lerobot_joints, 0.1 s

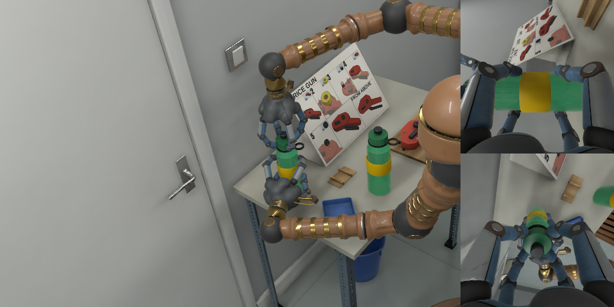R joints 14 84 -91 81 84 -88 -85, 726 57 244, 0 0 -100, -89 47 0, 59, tips 0 -39 179, 40 0 178, 0 39 179, -39 0 179. L joints -51 26 85 82 64 -95 -50, 726 55 117, 45 -89 0, -63 -32 -71, 96, tips 0 60 178, 55 1 178, -2 -56 178, -59 -2 178. Torso joints 437. Base. Camera -222 1047 1363, 60 -48 -64, -73 -66 -19
{"right_j1.pos": 14.0, "right_j2.pos": 84.0, "right_j3.pos": -90.8, "right_j4.pos": 81.3, "right_j5.pos": 83.7, "right_j6.pos": -88.1, "right_j7.pos": -84.9, "right_grip.pos": 30, "right_thumb_x.pos": 0.0, "right_thumb_y.pos": -38.8, "right_thumb_z.pos": 178.8, "right_index_x.pos": 40.1, "right_index_y.pos": 0.5, "right_index_z.pos": 178.5, "right_middle_x.pos": -0.4, "right_middle_y.pos": 39.5, "right_middle_z.pos": 179.2, "right_ring_x.pos": -39.3, "right_ring_y.pos": -0.2, "right_ring_z.pos": 179.0, "left_j1.pos": -51.1, "left_j2.pos": 26.0, "left_j3.pos": 85.4, "left_j4.pos": 82.0, "left_j5.pos": 63.7, "left_j6.pos": -94.7, "left_j7.pos": -50.4, "left_grip.pos": 49, "left_thumb_x.pos": 0.0, "left_thumb_y.pos": 59.6, "left_thumb_z.pos": 178.3, "left_index_x.pos": 55.3, "left_index_y.pos": 1.0, "left_index_z.pos": 178.0, "left_middle_x.pos": -1.6, "left_middle_y.pos": -56.0, "left_middle_z.pos": 177.9, "left_ring_x.pos": -59.5, "left_ring_y.pos": -1.9, "left_ring_z.pos": 178.3, "t1.pos": 437.0, "forward.pos": 0.0, "left.pos": 0.0, "turn_left.pos": 0.0}

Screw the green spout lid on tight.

{"right_j1.pos": 14.0, "right_j2.pos": 84.0, "right_j3.pos": -90.9, "right_j4.pos": 81.3, "right_j5.pos": 83.7, "right_j6.pos": -88.1, "right_j7.pos": -84.9, "right_grip.pos": 20, "right_thumb_x.pos": 0.0, "right_thumb_y.pos": -36.3, "right_thumb_z.pos": 178.9, "right_index_x.pos": 35.7, "right_index_y.pos": 0.5, "right_index_z.pos": 179.0, "right_middle_x.pos": -0.4, "right_middle_y.pos": 33.0, "right_middle_z.pos": 179.2, "right_ring_x.pos": -33.8, "right_ring_y.pos": -0.2, "right_ring_z.pos": 178.9, "left_j1.pos": -51.1, "left_j2.pos": 26.0, "left_j3.pos": 85.4, "left_j4.pos": 82.0, "left_j5.pos": 63.7, "left_j6.pos": -94.7, "left_j7.pos": -50.4, "left_grip.pos": 41, "left_thumb_x.pos": 0.0, "left_thumb_y.pos": 47.0, "left_thumb_z.pos": 175.4, "left_index_x.pos": 40.3, "left_index_y.pos": -9.7, "left_index_z.pos": 173.9, "left_middle_x.pos": 9.3, "left_middle_y.pos": -41.1, "left_middle_z.pos": 173.6, "left_ring_x.pos": -44.4, "left_ring_y.pos": 9.9, "left_ring_z.pos": 175.3, "t1.pos": 437.0, "forward.pos": 0.0, "left.pos": 0.0, "turn_left.pos": 0.0}
